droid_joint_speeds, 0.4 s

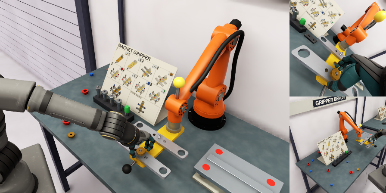R joints 41 6 12 112 34 37 -61, 466 -150 166, -1 -1 -100, 99 14 -1, 44, tips 13 11 105, 17 68 105, 3 68 105. Torso joints 553. Base. Camera 204 -597 782, 42 68 -60, 86 -52 1

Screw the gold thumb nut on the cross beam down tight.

[0.29, 0.73, 0.38, -0.93, -0.39, 1.21, -1.20, 0.45, 0.000, 0.000, 0.000, 0.000, 0.000, 0.000, 0.000, 0.000, 0.000, 0.000, 0.000, 0.000, 0.000]
